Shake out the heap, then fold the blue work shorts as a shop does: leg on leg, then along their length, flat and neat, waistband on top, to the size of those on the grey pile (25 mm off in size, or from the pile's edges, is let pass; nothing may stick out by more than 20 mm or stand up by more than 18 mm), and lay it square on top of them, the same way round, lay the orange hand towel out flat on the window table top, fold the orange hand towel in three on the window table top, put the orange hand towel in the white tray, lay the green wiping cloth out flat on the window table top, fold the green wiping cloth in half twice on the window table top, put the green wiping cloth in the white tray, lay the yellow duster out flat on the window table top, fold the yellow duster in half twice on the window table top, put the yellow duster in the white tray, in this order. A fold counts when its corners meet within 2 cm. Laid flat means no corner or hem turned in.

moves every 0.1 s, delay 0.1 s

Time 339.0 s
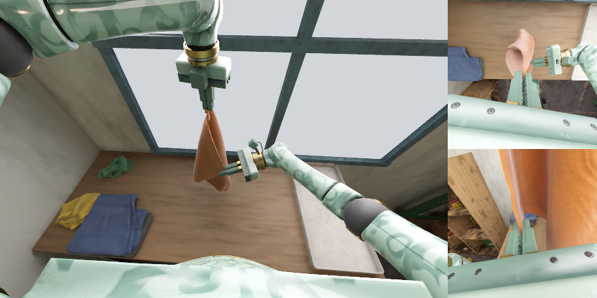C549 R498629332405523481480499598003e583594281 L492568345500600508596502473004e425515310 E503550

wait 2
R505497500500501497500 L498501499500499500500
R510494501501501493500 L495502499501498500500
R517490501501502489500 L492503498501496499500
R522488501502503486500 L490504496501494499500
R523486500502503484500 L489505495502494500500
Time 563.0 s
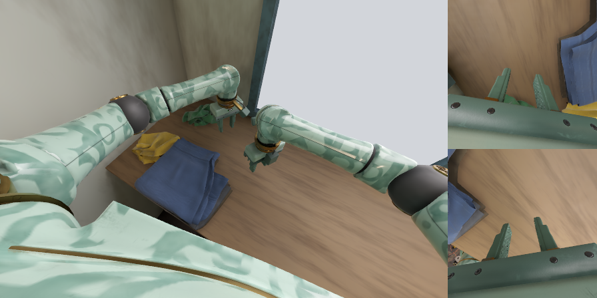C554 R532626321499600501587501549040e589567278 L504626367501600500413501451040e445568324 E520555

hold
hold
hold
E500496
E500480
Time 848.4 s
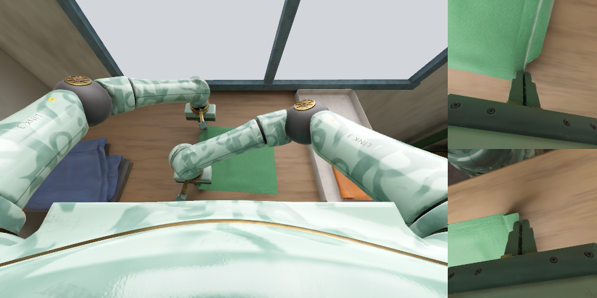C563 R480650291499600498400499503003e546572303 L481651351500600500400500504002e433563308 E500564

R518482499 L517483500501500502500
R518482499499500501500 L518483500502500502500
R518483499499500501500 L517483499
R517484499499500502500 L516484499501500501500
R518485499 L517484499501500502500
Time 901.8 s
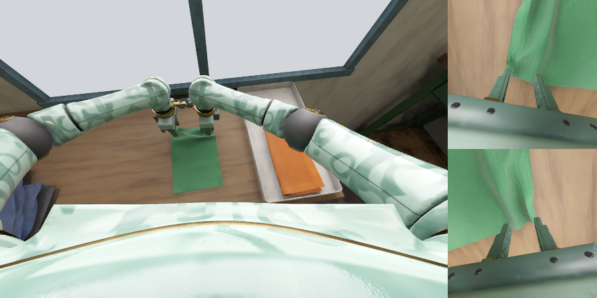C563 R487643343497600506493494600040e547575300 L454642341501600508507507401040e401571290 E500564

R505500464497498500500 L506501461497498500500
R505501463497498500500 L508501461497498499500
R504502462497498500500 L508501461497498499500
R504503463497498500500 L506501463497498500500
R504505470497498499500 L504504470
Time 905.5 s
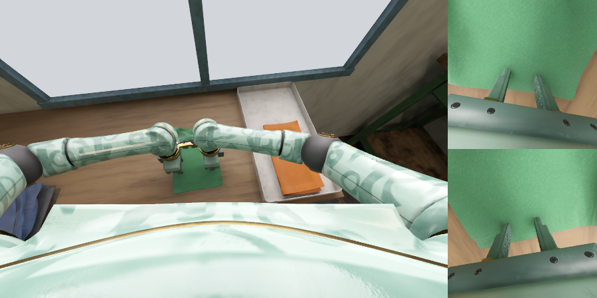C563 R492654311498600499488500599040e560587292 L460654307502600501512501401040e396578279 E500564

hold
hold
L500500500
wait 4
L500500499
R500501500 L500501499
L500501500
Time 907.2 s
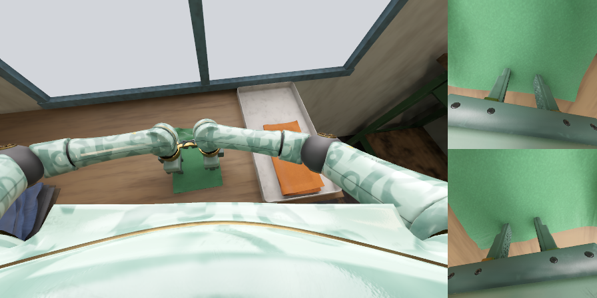C563 R492654311498600499488500599040e560588292 L460655307502600501512501401040e396578279 E500564

R501500499 L500500499
R501500498 L500500497
R501500496 L501500495
R501500493 L501500494
R501501492 L501500493
R501500493 L501501492
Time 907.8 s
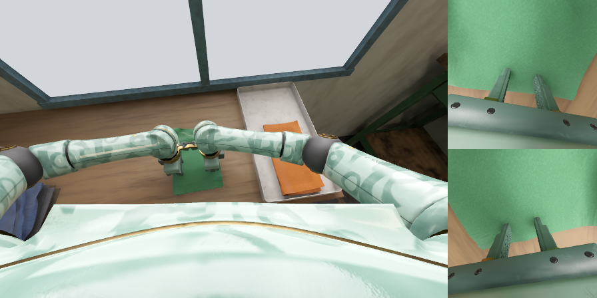C563 R492654309497600499488500599040e561588292 L460655305502600501512501401040e396579278 E500564

R501500493 L501500492
R501501492 L501500493
R501500492 L501500493
R502500493 L501500493
R501501494 L501500493
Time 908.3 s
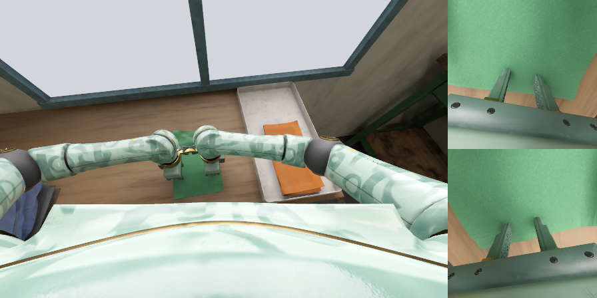C563 R492654305498600499488500599040e562589291 L461655301502600501512501401040e395579277 E500564

R501500495 L501500495
R501500496 L501501496
hold
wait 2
R500500499 L500500499
R500500497 L500500497
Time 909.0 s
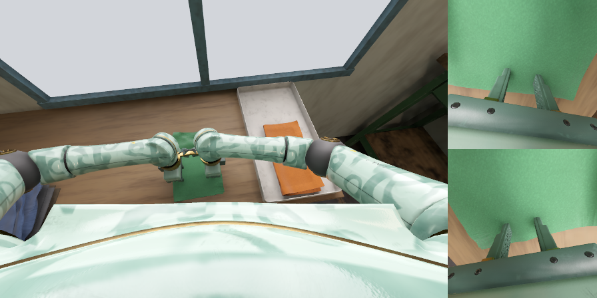C563 R493654303498600499488500599040e563589291 L461655299502600501512501401040e395579277 E500564

R500500495 L501500495
R501500493 L501500493
R502500492 L501500492
R502500491 L501500491
R501501491 L502500491
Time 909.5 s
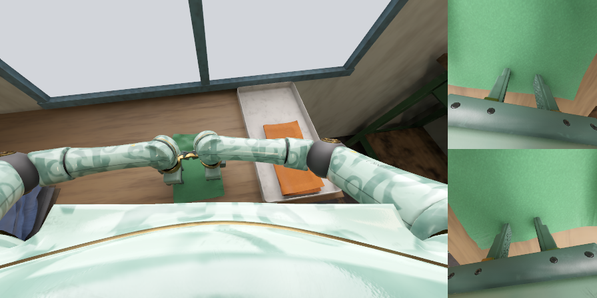C563 R493654301498600500487500599040e564590290 L462655297502600501512501401040e394580276 E500564

R501501492 L501500492
R501500491 L501500492
R502500491 L502500492
R502501493 L502500492
R501500494 L501501494
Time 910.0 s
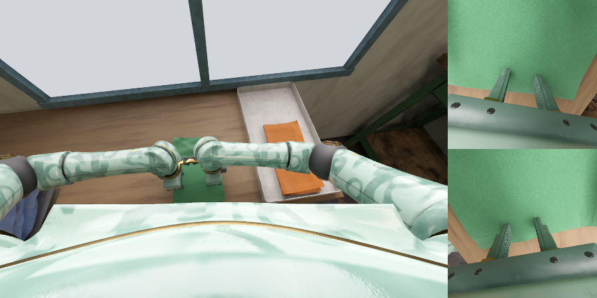C563 R494654296497600499488500599040e565591289 L462655292502600501512501401040e394581274 E500564

R500500496 L500501496
hold
hold
hold
R502495501
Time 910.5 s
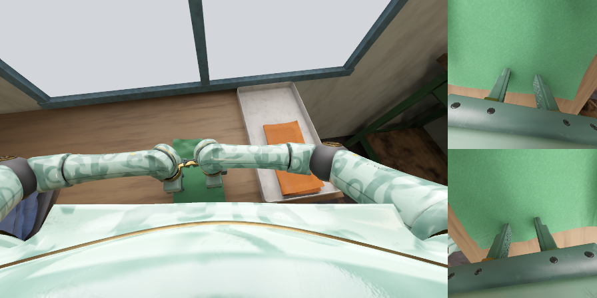C563 R494654295498600499488500599040e566591288 L462655291502600501512501401040e394581274 E500564

R504489503500500501505
R506482505500500502500
R508478508499500503506
R508483512498500507500
R509491517498500512507
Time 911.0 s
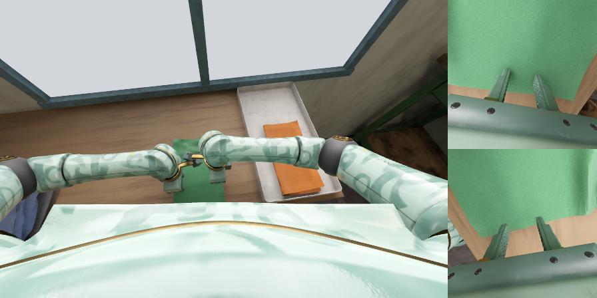C563 R497646298493600499487500599047e570589291 L462655291502600501512501401040e394581274 E500564

R510496519498499515500
R511496521499499515507
R510495521499500516500
R510495520498500516507
R511496519498500516500
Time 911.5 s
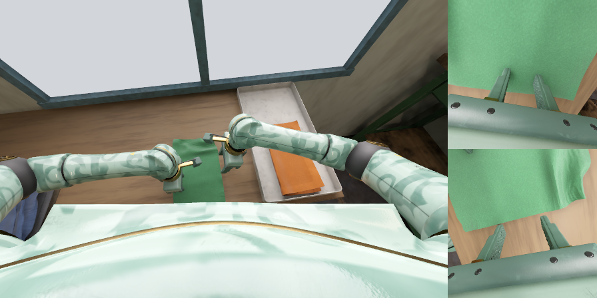C563 R502644308467594495487500599068e586588288 L462655291502600501512501401040e394581274 E500564

R511496519498500516507
R510497521498500516500
R509498523498500516506
R509499524498500516500
R509500525499501516506
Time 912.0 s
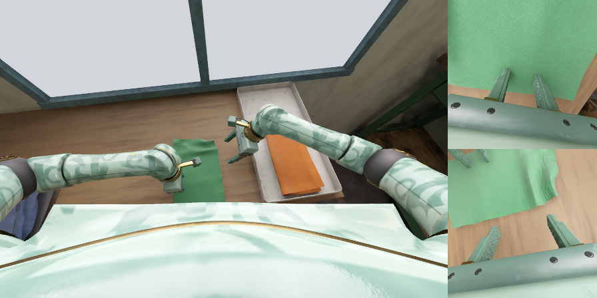C563 R507642320441580491486501599081e596587282 L462655291502600501512501401040e394581274 E500564

R509502525499501516500
R509502523499500515503
R508501519499500512500
R506499513499500509500
R502499507
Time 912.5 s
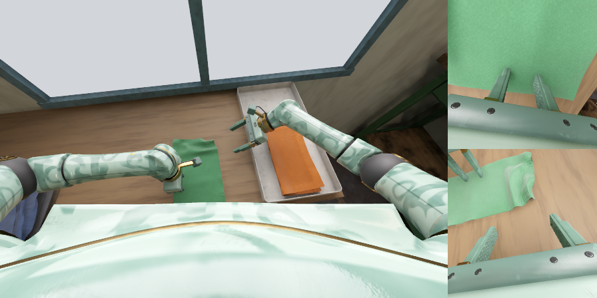C563 R512643332422562489487500599090e595589281 L462655291502600501512501401040e394581274 E500564

hold
hold
hold
R496499499501500497493 L500497499
R490498499501500493480 L500493500
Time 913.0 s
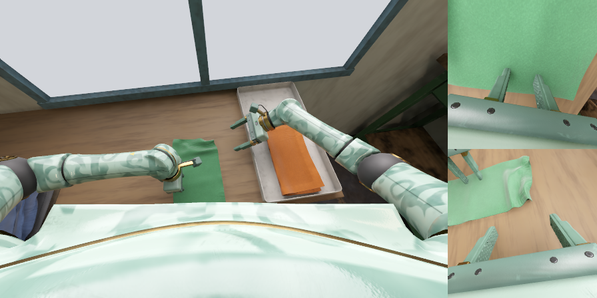C563 R512643333421561489487500599089e593590281 L462655291502600501512501401040e394581274 E500564

R484498499501500489500 L502488501500500499500
R481499499502500486493 L504487501501500497500
R482499501502500485500 L510490503501500492500
R485499502502500485494 L516495506501500487500
R487500502502500485500 L520498507502500484500
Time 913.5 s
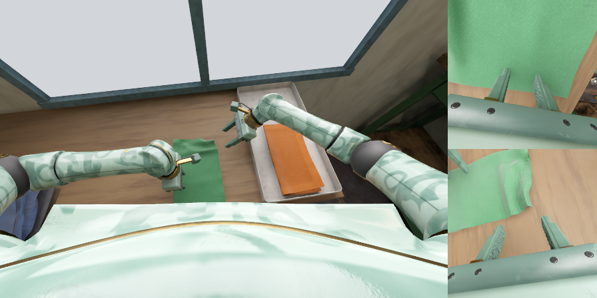C563 R504643333437577491487500599057e589587287 L466649292510599502512501401040e392579274 E500564

R487501501502500486493 L521498507502500483500
R486501501502500486500 L521498507502500483500
R485501501502500486494 L521498507502500483500
R485502501502500486500 L521497507503500483500
R486502500502500486494 L521496508503500483500
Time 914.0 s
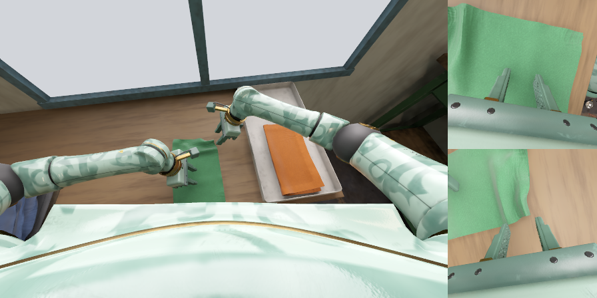C563 R496643334459591494487500599044e578582296 L477649296539592505512500401040e390580269 E500564

R487503500502500486500 L520499507502500485500
R488505501502500486500 L518504506502499488500
R491507500501500488500 L514507504501499493500
R494507499501500491500 L510509502500500497500
R497504499501500495500 L505506501
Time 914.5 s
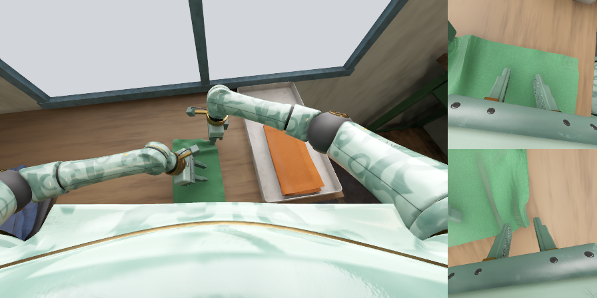C563 R490646334482598497487501599038e562578300 L486650299556582508513501401040e392583267 E500564

R499501500501500498503
hold
R500500499500500500495
hold
hold
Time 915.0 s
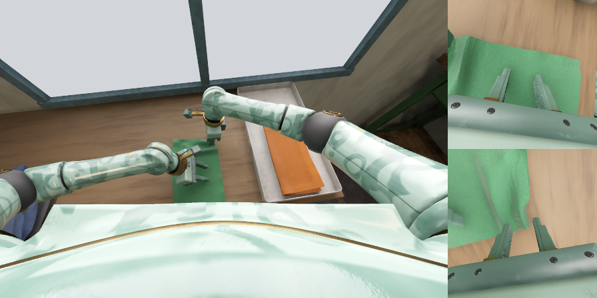C563 R490647334485599498487500599036e558578301 L487651299557582508513501401040e393584268 E500564

R500499500
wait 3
L501501500
hold
L502501499
L502502499
hold
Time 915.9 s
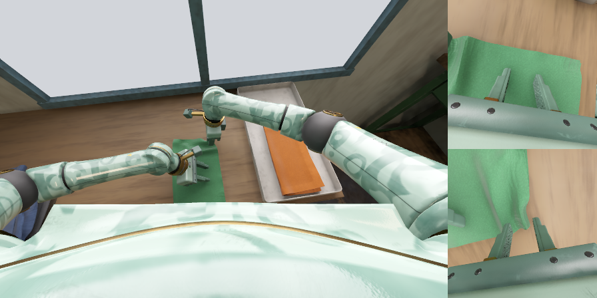C563 R490647334485599498487500599036e558578301 L487652299557582508513501401040e393584268 E500564

L501501500
L501502500
L502502500
L502502500
hold
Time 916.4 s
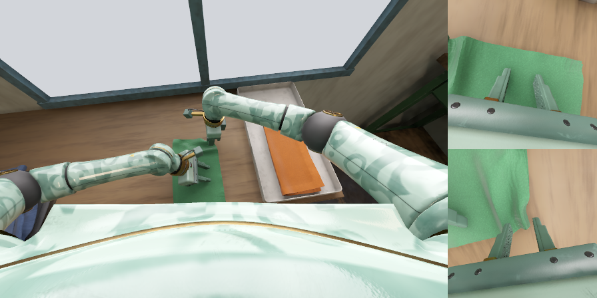C563 R490647334485599498487500599036e558578301 L488653299557582508513500401040e394585268 E500564

hold
hold
L501501500
hold
L501502500
hold
hold
L501502499
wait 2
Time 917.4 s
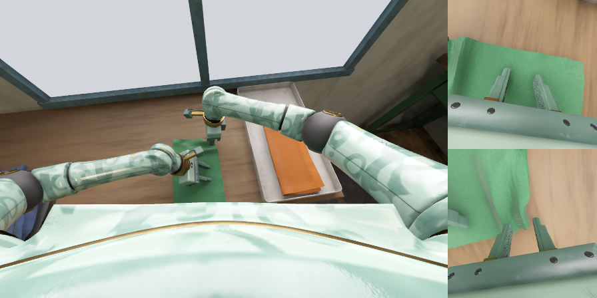C563 R490647334485599498487500599036e558578301 L489653299557582508513501401040e394585268 E500564

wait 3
R500502500
R500505500500500500503
R500508500
R501510500500500500492
R501511500
R500509500500500500493
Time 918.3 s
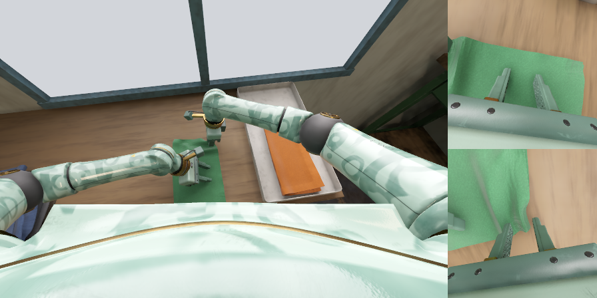C563 R490650334485599498487500599031e557579300 L489653299557582508513501401040e394585268 E500564

R500506500
R500503500
hold
hold
R500499500500500500490
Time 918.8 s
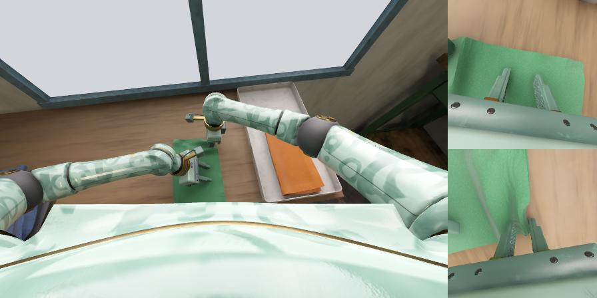C563 R490653334485599497487501599024e556580299 L489653299557582508513501401040e394585268 E500564

R500499500500500500490
R500500500500500500503
R500500500
hold
R500499500500500500491
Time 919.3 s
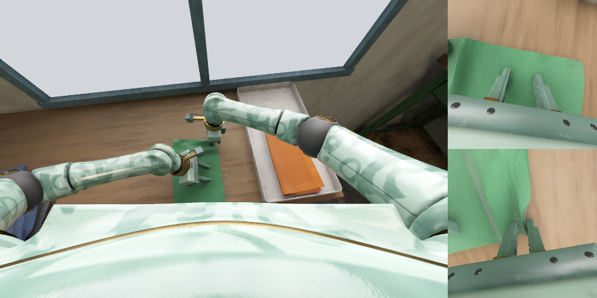C563 R490653334485599497487501599017e556580299 L489653299557582508513501401040e394585268 E500564

R500499500500500500491
R500500500500500500495
R500500500500500500503
hold
R500500499500500500497
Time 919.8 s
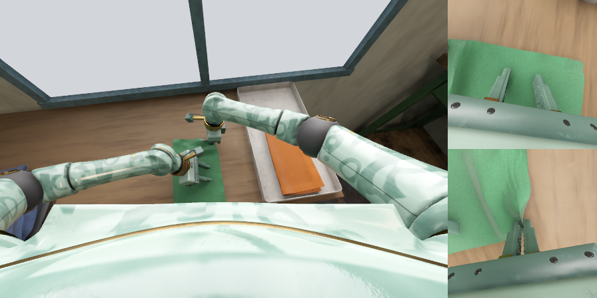C563 R490653334485599497487501599009e556580299 L489653299557582508513501401040e394585268 E500564

hold
R501500500500500500505
hold
hold
hold
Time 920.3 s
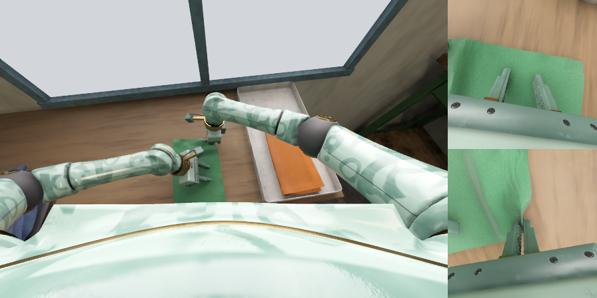C563 R490653334485599497487501599006e556580299 L489653299557582508513501401040e394585268 E500564

hold
hold
R500499500500500500497
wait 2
R500500500500500501504
R500500499500500501495
R500500499500500500500
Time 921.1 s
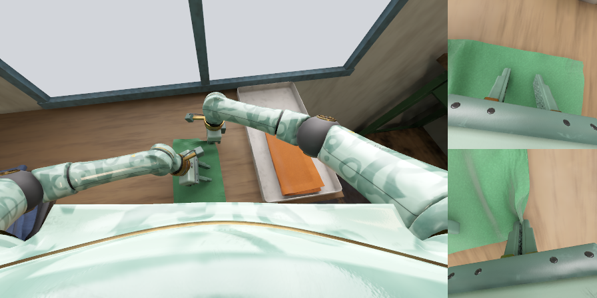C563 R490653334485599497487501599004e556580299 L489653299557582508513501401040e395585268 E500564

hold
hold
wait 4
R500497498
R500494496
R501491493
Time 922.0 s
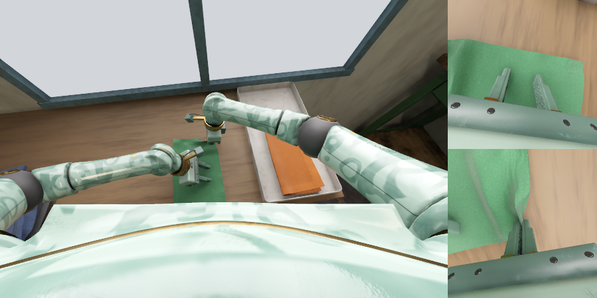C563 R489653334485599497487501599003e557580299 L489653299557582508513501401040e394585268 E500564

R501489490501500500500
R500490488502500501500
R501494487503500502500
R501496486504499502500
R500495486504499502500
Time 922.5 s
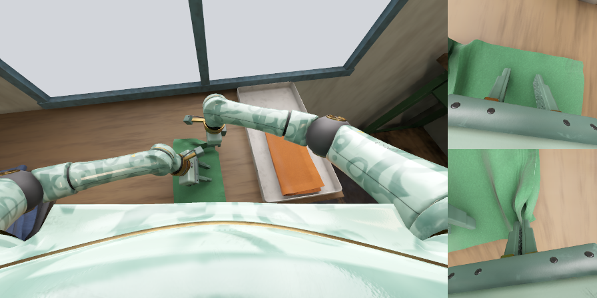C563 R490648329483599501487497599003e563580299 L489653299557582508513501401040e395585268 E500564

R500496488503500502500
R500497491
R500499495501500501500
hold
hold
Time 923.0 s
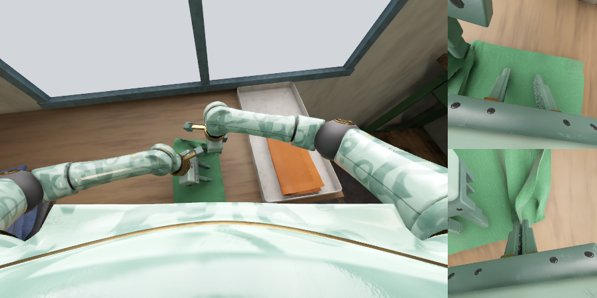C563 R490646323480598506487492599003e567582298 L489653299557582508513501401040e394585268 E500564

hold
hold
R500500501498500498500
R499502503495500496500
R498503506491500494500
R498504507489500492500
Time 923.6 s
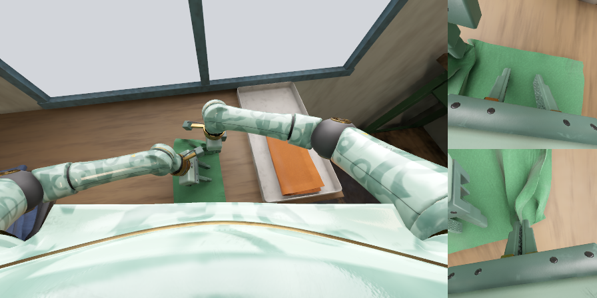C563 R489647324484599501486497599003e565581298 L489653299557582508513501401040e394585268 E500564

R498504508489499492500
R498504507489499493500
R498505506492500494500
R498507506496500496500
R499507504
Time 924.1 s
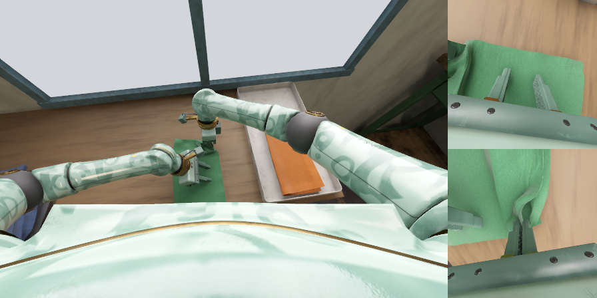C563 R488650328497598482487517598003e549577300 L489653299557582508513501401040e395585268 E500564

R500506502
R500503501
hold
hold
R501500500
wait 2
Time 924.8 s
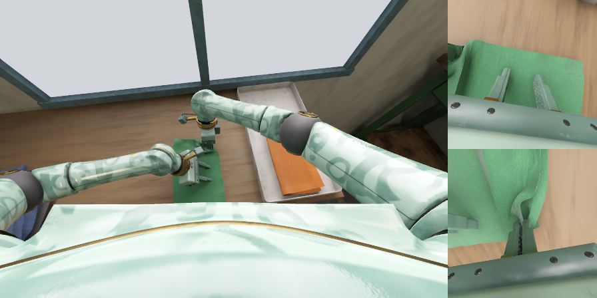C563 R488652329497598482487517598003e545576299 L489653299557582508513501401040e395585268 E500564

hold
hold
R500500500
hold
hold
R500501500
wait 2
R500500499
hold
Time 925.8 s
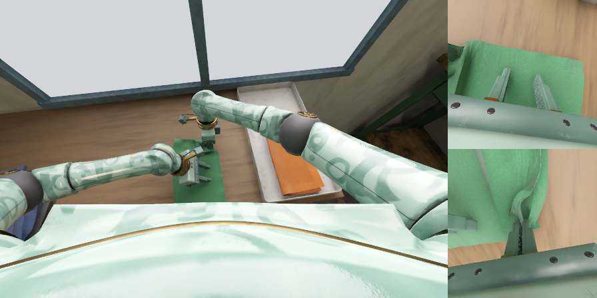C563 R488652329497598482487517598003e544577299 L489653299557582508513501401040e395585268 E500564

hold
hold
R500501500
hold
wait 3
R501501500
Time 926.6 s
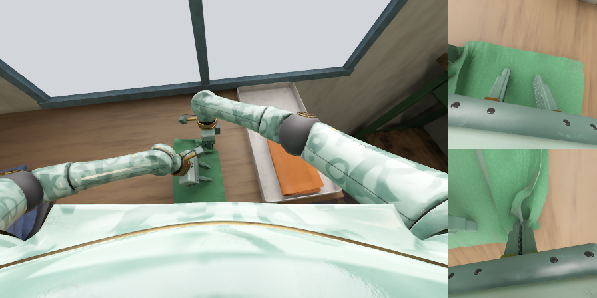C563 R488653329497598482487517598003e544577299 L489653299557582508513501401040e394585268 E500564

hold
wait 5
R500501499
hold
hold
hold
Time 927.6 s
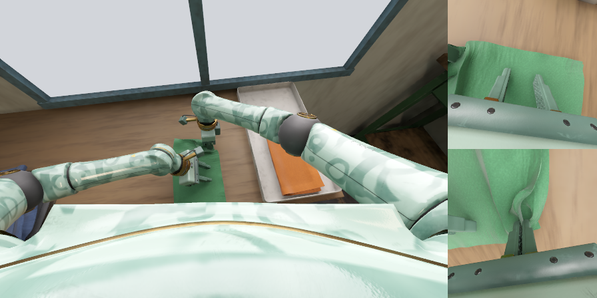C563 R488653329497598482487517598003e544577298 L489653299557582508513501401040e395585268 E500564

R500501500
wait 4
R500500501
R500500502
R500501504
R500501505
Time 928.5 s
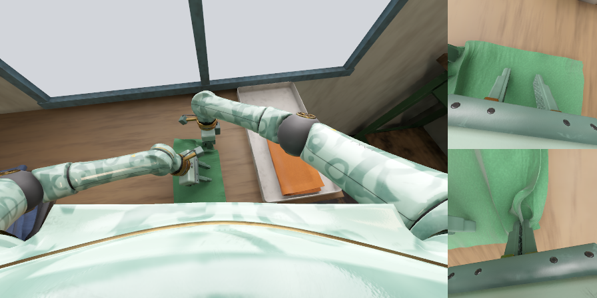C563 R488653329497598482487518598003e544577298 L489653299557582508513501401040e394585268 E500564

R500500505
R500501506
R500501506
R500501506500500500500
R501501506 L500502499
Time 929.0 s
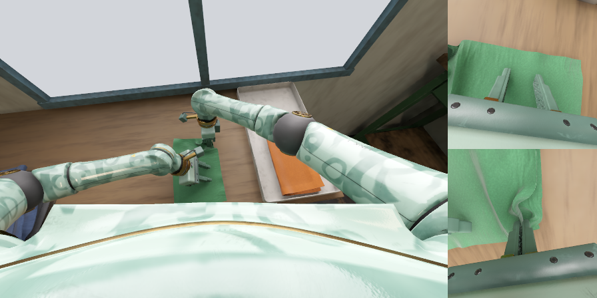C563 R488653332497598482487518597003e541575298 L489653300557582508513501401040e394585268 E500564

R501501506
R501501506
R500501506
R500501506
R500501507
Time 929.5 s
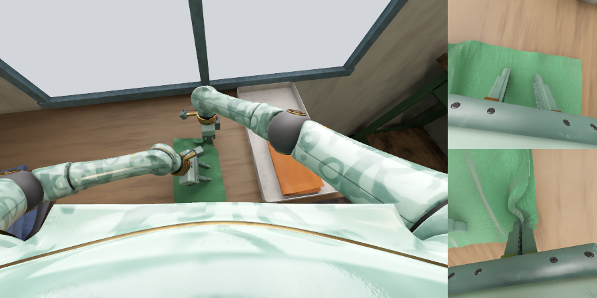C563 R488653335497598481487518597003e537574298 L489653300557582508513501401040e394585268 E500564

R501501507
R501501507
R501501506
hold
hold
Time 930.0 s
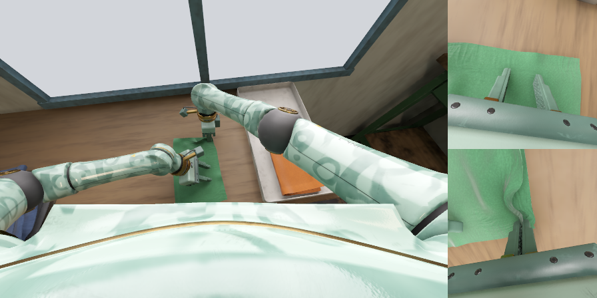C563 R488653337497598481486519597003e531571297 L489653300557582509513501401040e395585268 E500564

hold
hold
R500500500500500500500
R500498500
R500495500501501500500
R500491497502501500500
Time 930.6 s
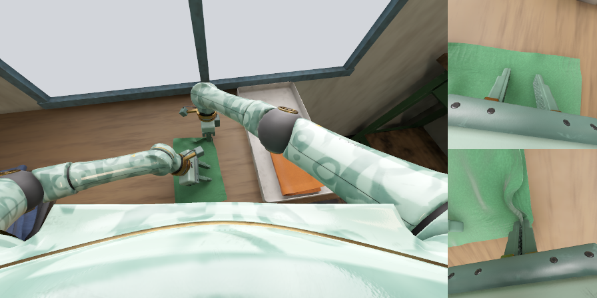C563 R488653337497598481487518597003e532571297 L489653300557582508513501401040e395585268 E500564

R499487494
R496486493502500502500
R492487493503500504500
R490489492504500505500
R488488491504501506500
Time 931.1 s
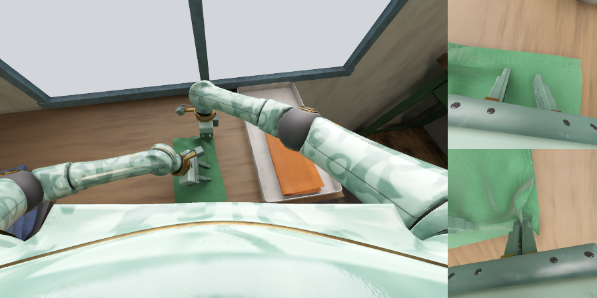C563 R485646334493599486487513598003e543574300 L489653300557582508513501401040e395585268 E500564

R488488490504501506500
R489489491504500506500
R490489491504500506500
R490489492504501506500
R491491493503501505500
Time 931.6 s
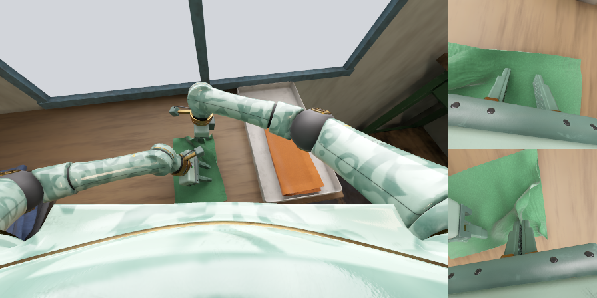C563 R479640329483598495487503599003e551576301 L489653300557582508513501401040e394585268 E500564

R494494495503500503500
hold
R499499499500500501500
hold
hold
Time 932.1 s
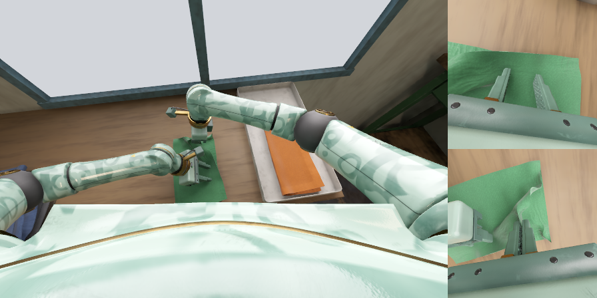C563 R477638328478598497487500599003e554577301 L489653300557582509513501401040e394585268 E500564

R502501502501500499500
R504504504501500498500
R507507507501500497500
R509508509501500496500
R511508509501500495500
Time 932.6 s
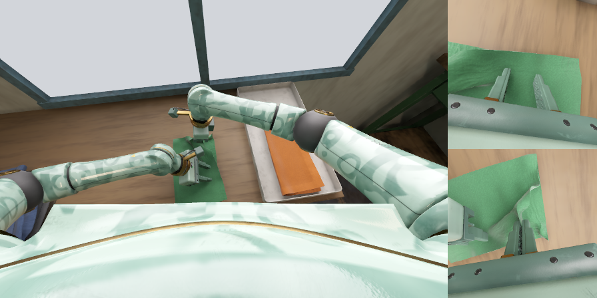C563 R479641330482598498487499599003e553577301 L489653300557582508513501401040e394585268 E500564

R512508508501500495500
R512509508501500495500
R511510509501500495500
R509511508500500495500
R508512506500500496500
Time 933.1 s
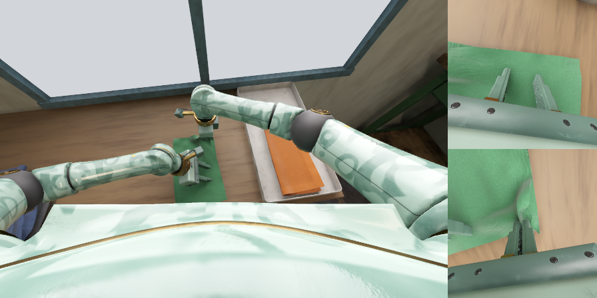C563 R485646335491600499487499599003e551576301 L489653300557582508513501401040e394585268 E500564

R507513505501500497500
R506513505501500497500
R504511504501501497500
R504508503
R503504502501500499500
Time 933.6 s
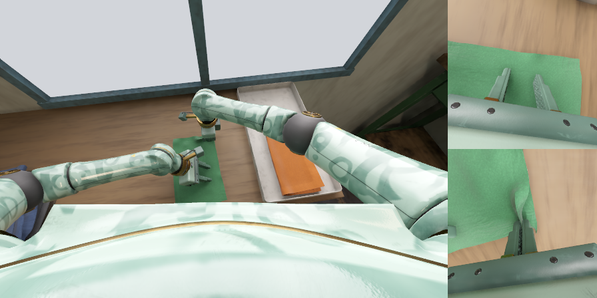C563 R488652337497600500487500599003e547577299 L489653300557582508513501401040e395585268 E500564

hold
hold
hold
R500499502500500500514
R500500504500500500519
R500500506
